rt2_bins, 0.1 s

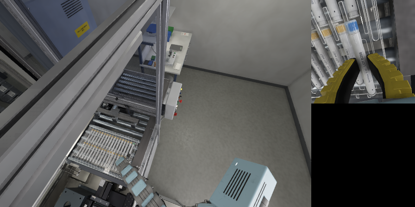R 215 629 52, 0 13 -99, 2 -99 -13, 16. Base. Camera 167 295 1379, 51 17 -84, 32 -95 0

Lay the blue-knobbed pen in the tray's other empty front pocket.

0 128 128 127 128 128 128 222 128 128 128
